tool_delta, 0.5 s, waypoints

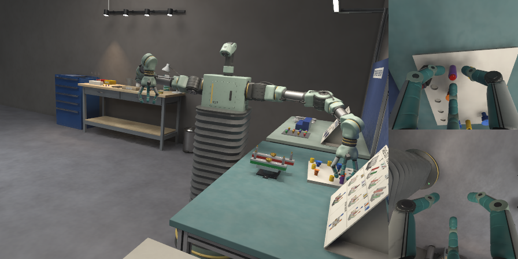R -267 243 1745, 0 100 0, -94 0 35, 63, tips 0 -39 147, 34 20 147, -34 20 147. L 734 459 1253, 0 100 0, -100 0 -5, 38, tips 0 27 147, 24 -13 147, -23 -14 147. Base. Camera 513, 2 23 97, 100 -7 0

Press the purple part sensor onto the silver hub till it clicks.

R500501500500500500499t500499500i500500500m500500500 L500499503500500500462t500478495i478513493m522513493 B500500500
